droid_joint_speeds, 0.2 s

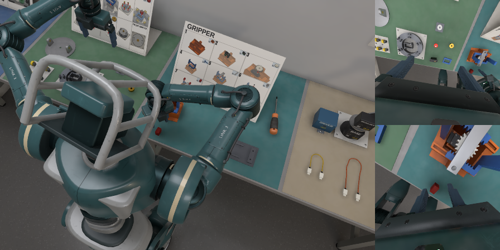R joints 100 13 -105 114 -86 74 49, 326 10 63, 0 0 -100, 78 -63 0, 49. L joints 117 56 -92 94 -72 109 -138, 444 302 282, -1 0 -100, 1 -100 0, 110. Torso joints 329. Base. Camera -153 -279 1040, 46 16 -87, 40 -92 4

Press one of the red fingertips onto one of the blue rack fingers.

[-0.07, 0.00, 0.00, 0.13, -0.11, 0.00, -1.31, 0.56, 0.00, 0.00, 0.00, 0.00, 0.00, 0.00, 0.00, 0.00, 0.000, 0.000, 0.000, 0.00]
